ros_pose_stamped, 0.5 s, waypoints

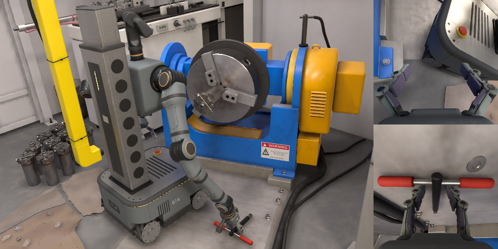R 160 -442 32, 34 3 -94, -9 100 0, 52. L 208 280 256, -10 -76 -65, -87 -24 42, 106. Camera -794 -1306 1267, 57 69 -45, 74 -67 -8
right_pose: {position: {x: 0.1603, y: -0.4415, z: 0.0317}, orientation: {x: -0.044, y: 0.984, z: 0.010, w: 0.173}}
right_gripper: {position: 0.0522}
left_pose: {position: {x: 0.2083, y: 0.2799, z: 0.2561}, orientation: {x: 0.769, y: -0.482, z: 0.174, w: 0.382}}
left_gripper: {position: 0.1060}

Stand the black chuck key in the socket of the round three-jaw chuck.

right_pose: {position: {x: 0.1608, y: -0.4402, z: 0.0300}, orientation: {x: -0.036, y: 0.984, z: 0.011, w: 0.173}}
right_gripper: {position: 0.0360}
left_pose: {position: {x: 0.2083, y: 0.2797, z: 0.2562}, orientation: {x: 0.769, y: -0.482, z: 0.174, w: 0.381}}
